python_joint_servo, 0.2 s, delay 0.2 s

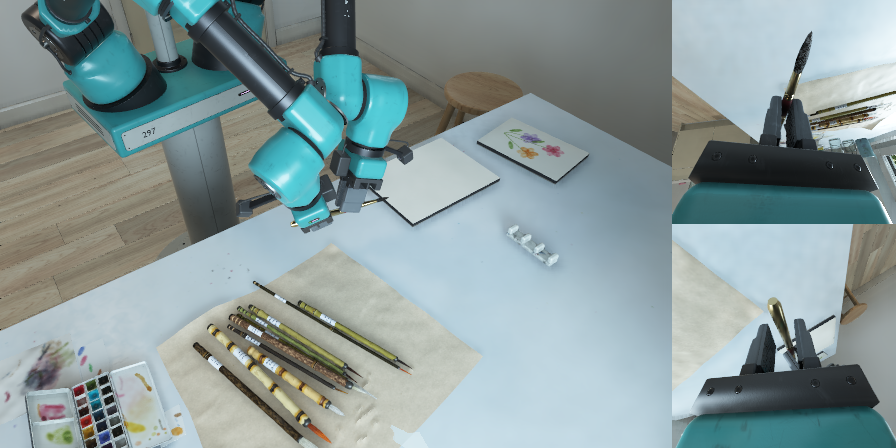R joints -9 54 86 10 50 -62, 652 -86 829, -18 43 -88, -88 32 34, 26. L joints -20 57 89 1 31 -93, 667 -24 828, 4 -37 -93, 93 -33 17, 10. Camera 1169 -496 1445, -54 47 -70, 67 75 -1
right.servo_j([-0.158, 0.951, 1.497, 0.169, 0.869, -1.090])
right.gripper.move(0.026)
left.servo_j([-0.342, 0.989, 1.560, 0.017, 0.546, -1.626])
left.gripper.move(0.010)

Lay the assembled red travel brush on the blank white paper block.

right.servo_j([-0.120, 0.901, 1.480, 0.138, 0.893, -1.040])
left.servo_j([-0.336, 0.986, 1.562, 0.014, 0.550, -1.624])
left.gripper.move(0.000)
